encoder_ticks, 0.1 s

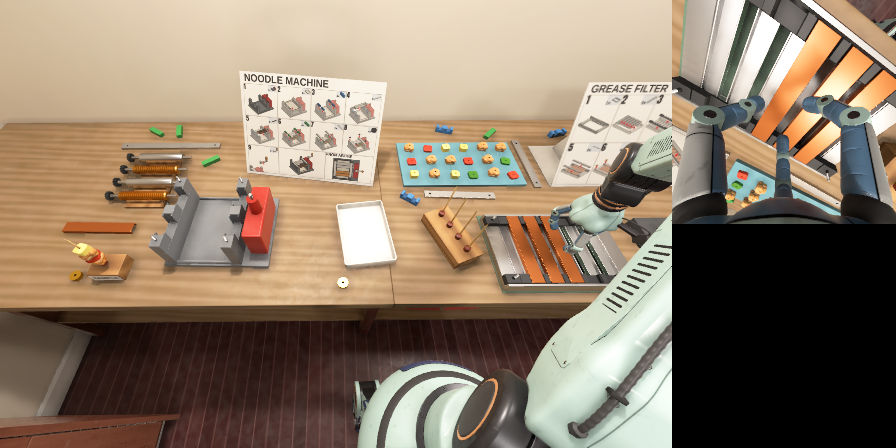R joints 41 37 99 -9 35 -124, 391 -384 84, -1 -17 -99, -2 99 -17, 55, tips 0 -33 147, 28 17 146, -37 19 147. Torso joints 321. Base. Head 0 57. Camera 38 210 696, 54 0 -84, 0 -100 0
2512,2471,3175,1945,2447,632,55,0,-33,147,28,17,146,-37,19,147,321,0,0,2048,2049,2701

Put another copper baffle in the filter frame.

2513,2452,3170,1951,2472,625,50,0,-34,147,28,16,147,-29,16,146,321,0,0,2048,2049,2701
